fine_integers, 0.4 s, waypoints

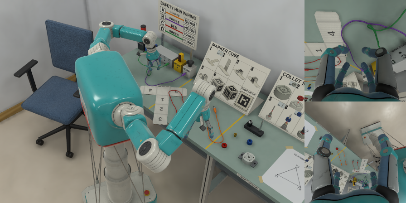R 264 -438 414, 5 13 -99, -42 90 10, 126, tips 0 -73 123, 72 0 123, 0 72 123, -72 0 123. L 394 357 123, 14 -6 -99, -32 94 -10, 46, tips 0 30 123, 30 0 123, 0 -30 123, -30 0 123. Base. Camera -242 -1235 1403, 27 68 -68, 93 -36 0
26422,-43836,41448,-6521,29902,1813,12610,0,-7256,12322,7238,0,12328,0,7238,12328,-7241,0,12326,39362,35747,12301,-4974,29694,-1171,4648,0,2976,12292,2969,0,12289,0,-3012,12305,-2990,0,12293,0,0,0

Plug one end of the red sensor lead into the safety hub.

26450,-43842,41440,-6522,29907,1825,12610,0,-7253,12323,7235,0,12329,0,7235,12329,-7235,0,12329,39316,23781,12471,4913,30164,-1564,4603,0,2959,12288,2959,0,12294,0,-2979,12296,-3027,0,12302,-5,2,3
